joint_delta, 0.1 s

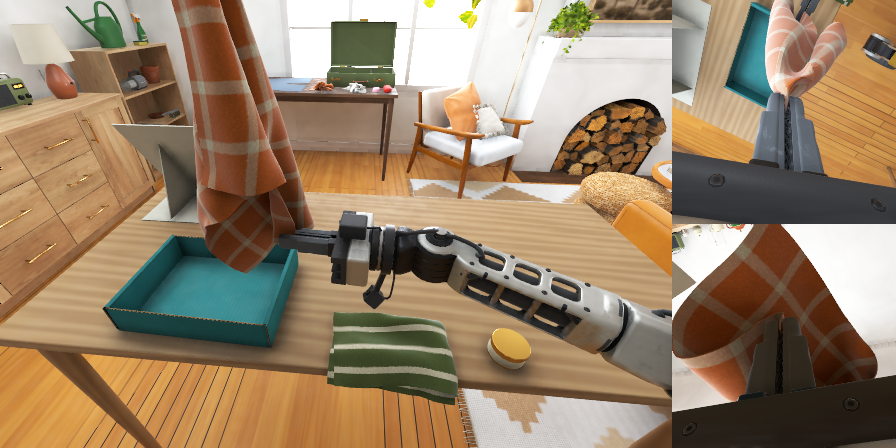R joints 60 27 -74 93 -30 25 -86, 457 111 219, 7 100 0, -100 7 0, 2. L joints 155 16 -117 55 136 -113 -45, 411 150 574, 20 2 -98, -96 -17 -20, 2. Torso joints 378. Base. Head 6 36. Camera 127 9 488, 81 8 -58, 10 -100 0

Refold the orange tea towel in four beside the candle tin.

R502497508480506538495501 L502513522526473515433498 B500500500
